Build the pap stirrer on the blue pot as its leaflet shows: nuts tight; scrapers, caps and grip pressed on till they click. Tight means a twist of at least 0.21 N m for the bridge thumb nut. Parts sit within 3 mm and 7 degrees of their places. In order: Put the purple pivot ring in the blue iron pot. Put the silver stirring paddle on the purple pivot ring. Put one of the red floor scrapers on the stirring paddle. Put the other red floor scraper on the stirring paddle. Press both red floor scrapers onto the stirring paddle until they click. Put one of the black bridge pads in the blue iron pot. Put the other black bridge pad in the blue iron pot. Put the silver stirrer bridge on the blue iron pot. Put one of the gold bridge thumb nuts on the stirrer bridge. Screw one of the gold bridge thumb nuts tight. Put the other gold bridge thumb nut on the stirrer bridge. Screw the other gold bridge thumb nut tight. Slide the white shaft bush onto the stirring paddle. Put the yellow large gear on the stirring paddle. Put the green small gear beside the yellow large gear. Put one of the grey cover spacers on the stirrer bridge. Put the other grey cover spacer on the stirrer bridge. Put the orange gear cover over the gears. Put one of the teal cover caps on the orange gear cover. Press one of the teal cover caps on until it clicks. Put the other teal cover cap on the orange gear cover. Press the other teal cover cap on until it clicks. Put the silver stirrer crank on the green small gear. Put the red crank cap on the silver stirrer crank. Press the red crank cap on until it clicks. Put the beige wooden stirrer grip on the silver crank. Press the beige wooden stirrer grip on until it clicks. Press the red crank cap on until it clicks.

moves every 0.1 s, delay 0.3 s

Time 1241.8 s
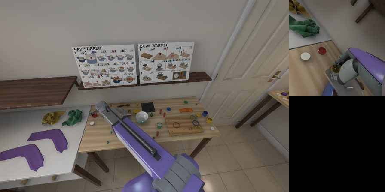C543 R409692402500600500452500588016t515531622i524562623m506562623r492531578l482532571e443638361

R502499500500502500500i498488497m500489496r500499496l502499496
R502499500499513500500t500517494i499490498m501491497r500499496l501499496
R502500500499526500500t499511496i499494498m501494498r500499496l501499496
R502500500500533500500t499509497i499495499m501495498r500499496
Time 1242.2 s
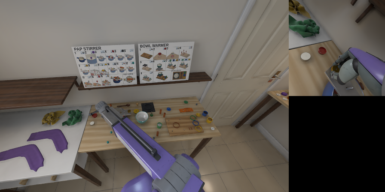C543 R409692402500600500452500588015t516532622i524561622m505561622r492530574l483531566e443638361

R502500499500534499500t499507497i499498499r500499496l500500498
R502500499500533499500t500507498i499496499r500500496
R501499500500531500500t501505499i499497499m500495499l500501500
R501499500500520500500t502503499i499497499m500497499r500501500l500501501
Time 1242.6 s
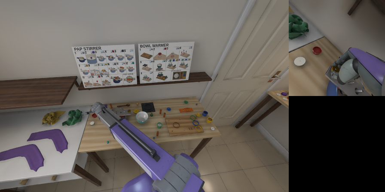C543 R409692402499600499481501598013t516533622i524559622m507563623r492529569l484530561e436637359

Rt502503499i499498499r499501502l500501503
Rt502505499i499497499m500496499r499501503l500501503
Rt502507498i499495499r500500501
Rt501507498l500501500
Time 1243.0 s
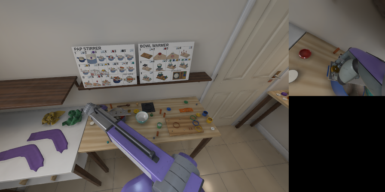C543 R409692402499600500522501598014t513532622i525560622m507561623r492529566l484530560e426638358

Rt501502500i500498500m500500499l500500499
Rt500499500i500501500m500501500
Rm500502500l500499500
Rt501498500i500503500
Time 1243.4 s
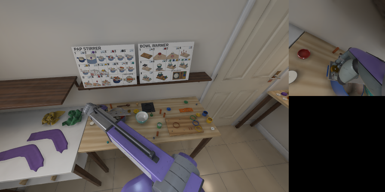C543 R409692401500600499522501597014t514532622i525561623m507561623r492529568l483531563e426638358

Ri500501500m500502500r500500501l500500501
Rt501497500i500505500m500504500
Rt501495500i499506500m500506500r499501504l500501504
Rt501496500i499504500r499501506l500501506
Rm500503500r499502506l500501506
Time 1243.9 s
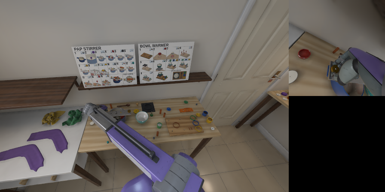C543 R409692401500600499522501597020t514530622i525565623m507564623r492529568l483530562e425638358

Rr500501505l500501505
hold
R501499500500497500500
R501499500500480500500
